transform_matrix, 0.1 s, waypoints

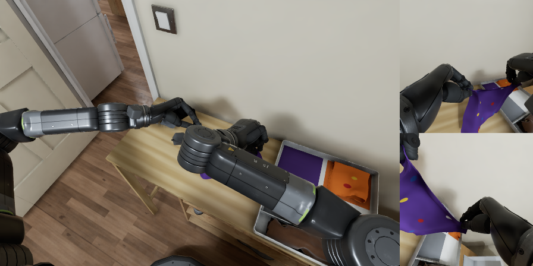R 506 -84 1115, 21 -47 -86, 97 -1 24, 0, tips 14 42 126, 24 53 126, 4 52 128, -11 43 56, -22 41 51. L 508 95 1113, 15 -75 -64, -97 2 -25, 0, tips 15 -41 125, 24 -51 126, 7 -47 125, -10 -43 56, -22 -41 51. Base. Camera 182 -123 1613, 50 31 -81, 47 -88 -5
right matrix: 0.123 0.970 0.208 0.506 0.882 -0.011 -0.471 -0.084 -0.455 0.241 -0.857 1.115; gripper: 0.000; thumb: 0.014 0.042 0.126; index: 0.024 0.053 0.126; middle: 0.004 0.052 0.128; ring: -0.011 0.043 0.056; little: -0.022 0.041 0.051
left matrix: -0.194 -0.969 0.151 0.508 -0.661 0.016 -0.750 0.095 0.724 -0.246 -0.644 1.113; gripper: 0.000; thumb: 0.015 -0.041 0.125; index: 0.024 -0.051 0.126; middle: 0.007 -0.047 0.125; ring: -0.010 -0.043 0.056; little: -0.022 -0.041 0.051
base: 0.000 0.000 0.000

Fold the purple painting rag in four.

right matrix: 0.121 0.971 0.207 0.506 0.886 -0.012 -0.464 -0.084 -0.448 0.240 -0.861 1.115; thumb: 0.017 0.063 0.119; index: 0.022 0.044 0.123; middle: 0.005 0.040 0.122; little: -0.021 0.041 0.051
left matrix: -0.189 -0.970 0.152 0.508 -0.668 0.013 -0.744 0.094 0.720 -0.242 -0.651 1.113; gripper: 0.001; thumb: 0.016 -0.058 0.119; index: 0.021 -0.042 0.122; middle: 0.006 -0.041 0.121; little: -0.021 -0.041 0.051
